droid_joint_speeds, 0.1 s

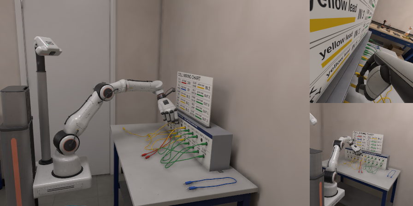R joints -17 34 60 -74 106 89, 761 45 128, 31 -3 -95, -11 -99 0, 0, tips 25 53 154, 26 78 156, 9 64 89, -14 62 79, -32 59 72. Torso joints 284. Base. Camera 66 -1282 573, 37 91 -20, 93 -37 4

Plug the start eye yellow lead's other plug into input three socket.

[0.00, 0.00, 0.00, 0.00, 0.00, 0.00, 1.00, 0.007, 0.021, -0.020, 0.008, -0.030, -0.020, 0.000, 0.000, 0.000, 0.000, 0.000, 0.000, 0.000, 0.000, 0.000, 0.000, 0.000, 0.000, 0.00]
